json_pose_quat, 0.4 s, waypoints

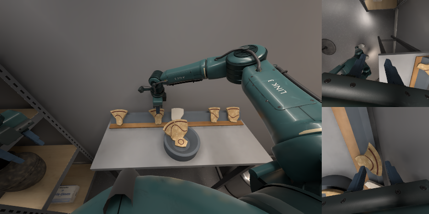R 565 -126 103, 18 -4 -98, 96 -22 18, 47. L 366 330 212, 0 -1 -100, 87 -49 0, 47. Base. Head -15 42. Camera 110 -22 532, 72 -19 -67, -26 -97 0
{"right": {"position": [0.565, -0.126, 0.103], "rotation": [0.071, 0.781, 0.618, 0.057], "gripper": 0.047}, "left": {"position": [0.366, 0.330, 0.212], "rotation": [0.004, 0.864, 0.503, -0.002], "gripper": 0.047}, "base": [0.000, 0.000, 0.000], "head": [-0.264, 0.734]}

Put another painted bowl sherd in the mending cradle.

{"right": {"position": [0.573, -0.128, 0.065], "rotation": [0.075, 0.780, 0.618, 0.060]}, "head": [-0.263, 0.732]}
